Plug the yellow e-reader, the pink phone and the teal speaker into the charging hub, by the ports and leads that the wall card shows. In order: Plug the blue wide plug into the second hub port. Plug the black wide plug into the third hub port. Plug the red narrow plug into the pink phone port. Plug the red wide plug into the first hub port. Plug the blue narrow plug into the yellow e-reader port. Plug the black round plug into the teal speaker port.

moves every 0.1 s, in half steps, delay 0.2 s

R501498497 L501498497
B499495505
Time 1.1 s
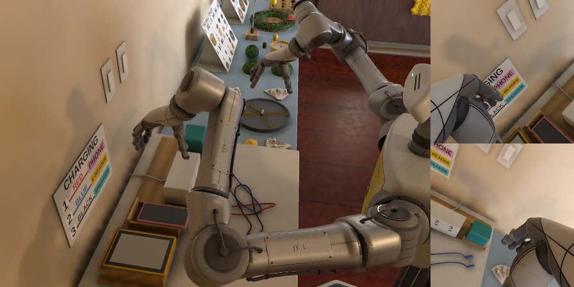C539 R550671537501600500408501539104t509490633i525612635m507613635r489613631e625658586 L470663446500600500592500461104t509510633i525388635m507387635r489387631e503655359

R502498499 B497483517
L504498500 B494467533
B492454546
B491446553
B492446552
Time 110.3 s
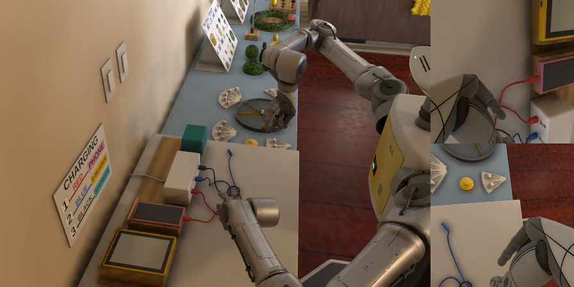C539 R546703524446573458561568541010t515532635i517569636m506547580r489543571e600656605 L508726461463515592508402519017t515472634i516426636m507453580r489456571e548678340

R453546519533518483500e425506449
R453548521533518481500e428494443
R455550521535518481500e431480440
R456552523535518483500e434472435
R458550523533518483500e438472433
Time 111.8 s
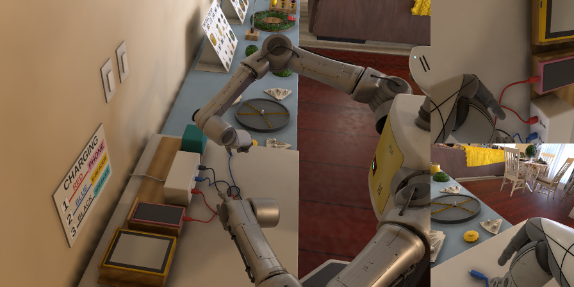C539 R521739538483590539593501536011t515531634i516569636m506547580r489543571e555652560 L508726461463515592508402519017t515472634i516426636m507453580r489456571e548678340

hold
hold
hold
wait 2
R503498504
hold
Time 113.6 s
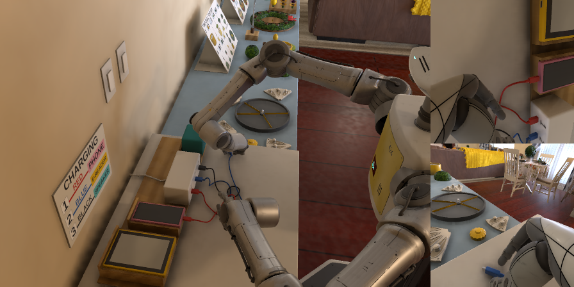C539 R518747545484590541593500536011t515531634i516569636m506547580r489543571e555657560 L508726461463515592508402519017t515472634i516426636m507453580r489456571e548678340

R502504502
hold
hold
Rt503519497
Rt504521496
hold
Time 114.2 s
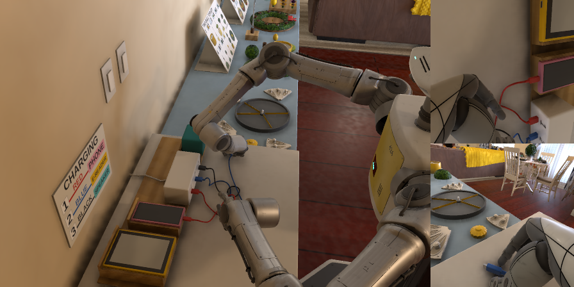C539 R518749545483590541593501536010t516532634i516569636m506547580r489543571e554659560 L508726461463515592508402519017t515472634i516426636m507453580r489456571e548678340

hold
Rt501506499
Rt502509498
Rt502511497
Rt502511496
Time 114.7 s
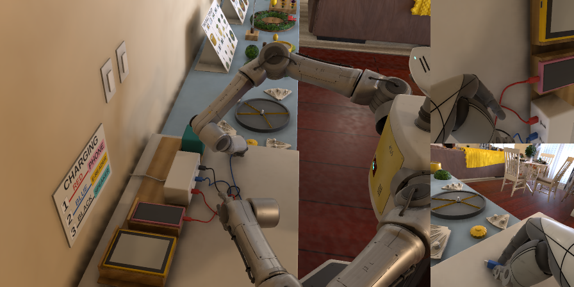C539 R518749545484590541593500536000t518549632i517569636m506547580r489543571e554659559 L508726461463515592508402519017t515472634i516426636m507453580r489456571e548678340

Rt502511496
Rt502511496i500498499
Rt502511496
Rt502511496
Rt499498501i500493499
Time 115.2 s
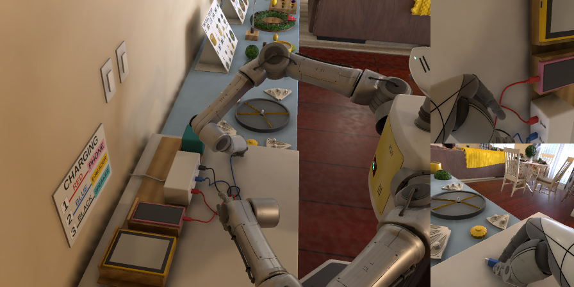C539 R518749545484590541593500536000t519553632i516572636m506547580r489543571e554659559 L508726461463515592508402519017t515472634i516426636m507453580r489456571e548678340

Rt500505497i502482495m500500497r500500498
Rt501516492i504473491r500500497
Rt503523488i505472489m500500496r500500497
Rt503524488m500500497r500500497
Rt503524487i504475490m500500497r500500497
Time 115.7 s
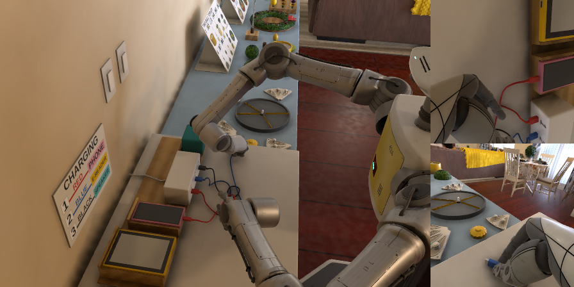C539 R518749546484590541593500536000t519551633i517569635m507547578r489544569e554659559 L508726461463515592508402519017t515472634i516426636m507453580r489456571e548678340

R500498502t503524488m500500497r500500497
R503490506t503523488i501474490m500500497r500500497
R504480511t503520490i500477491m500500497r500501497
R506470519t502512494i498485495m500500497r500501497
R506468529t502509497i498489497m500500497r500501497
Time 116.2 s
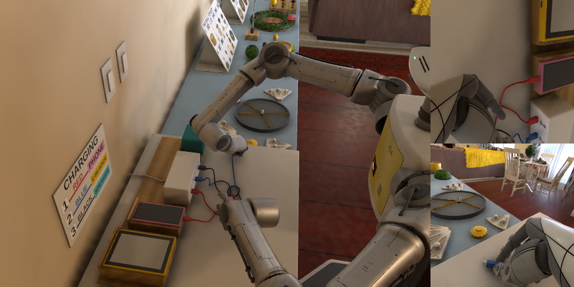C539 R518748546484590541593501536000t519552632i520569636m507547573r489544564e555659560 L508727461463515592508402519017t515472634i516426636m507453580r489456571e548678340

R510468541t502510496m500500497r500501498
R514466550i501490497m500501498
R515464558r500502499
R514462562
R515464564
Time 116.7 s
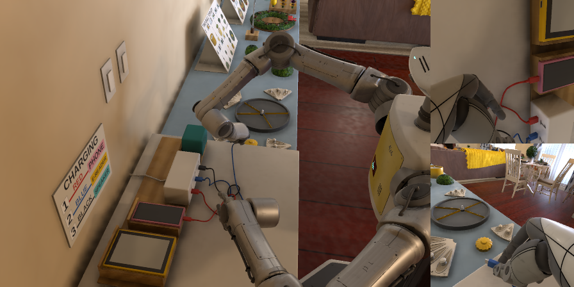C539 R520740555483590540593501536000t519551633i516570636m507548568r489545561e559652566 L508726461463515592508402519017t515472634i516426636m507453580r489456571e548678340

R517466566
R517468566
R517470564
R515472558
R514474552e527478521
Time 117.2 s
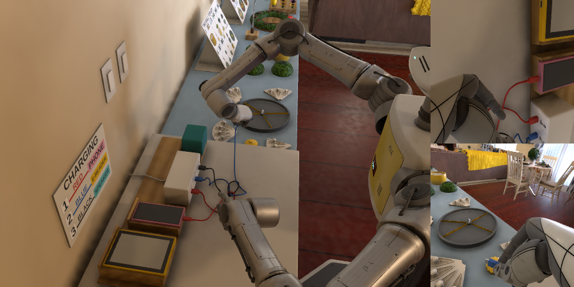C539 R524732572484590540593501536000t519551633i516570635m507548568r489547560e568645577 L508726461463515592508402519017t515472634i516426636m507453580r489456571e548678340

R513474544
R511476537
R510480529
R509484523
R507492515
